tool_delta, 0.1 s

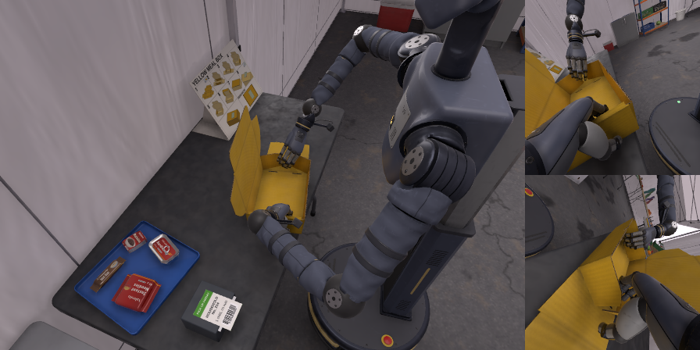R 75 949 959, -45 89 8, -17 1 -99, 56, tips 15 11 124, 21 82 125, 4 83 125, -12 83 122, -27 85 109. L 61 967 651, 27 96 3, -23 9 -97, 17, tips 15 -32 124, 21 -64 125, 4 -63 125, -12 -66 121, -28 -62 109. Base. Camera 1759, -2 73 68, 100 3 0

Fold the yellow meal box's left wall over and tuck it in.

R500500500500500500499t500500500i500500500m500500500r500500500l500500500 L501500501501500500495t500495499i500504499m500502499r500501500l500500500 B500500500
